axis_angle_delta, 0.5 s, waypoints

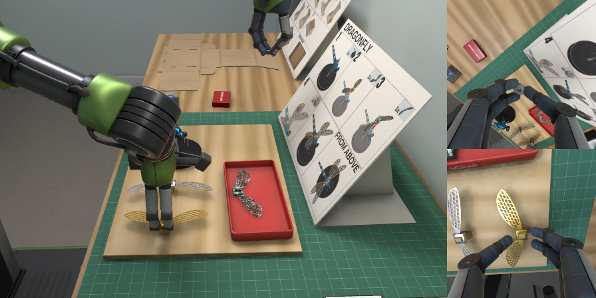R 486 -281 52, 0 0 -100, 1 -100 0, 29, tips 0 -23 145, 12 23 146, -12 22 147. L 714 103 211, 0 0 -100, 73 -69 0, 5, tips 0 11 144, 12 -13 146, -12 -9 145. Base. Camera 569 -835 544, 3 84 -54, 100 -4 0

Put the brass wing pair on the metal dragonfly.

right position: -0.1 -0.1 -1.5; rotation: -0.35 -0.61 -0.71 0.1; gripper: 2.9; thumb: 0.0 0.0 0.0; index: 0.0 0.0 0.1; middle: 0.0 0.1 0.0
left position: 0.0 0.0 0.0; gripper: 0.0; thumb: 0.0 -1.5 -0.7; index: 0.0 1.7 -0.7; middle: 0.0 1.0 -0.5
base: 0.0 0.0 0.0
